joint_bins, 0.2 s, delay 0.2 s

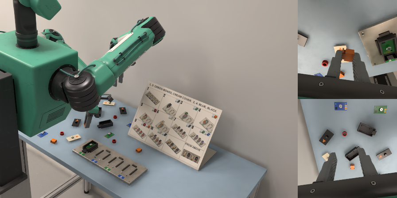R joints 110 2 -128 81 -61 59 -33, 613 34 233, -1 0 -100, -99 -12 1, 42. L joints 78 18 -110 111 -99 79 -119, 383 30 90, -17 12 -98, -57 -82 0, 21. Torso joints 801. Base. Camera -720 -1057 1126, 72 48 -49, 59 -80 8

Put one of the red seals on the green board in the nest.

105 123 128 110 116 126 132 98 129 101 121 130 122 134 95 0 128 128 128 128
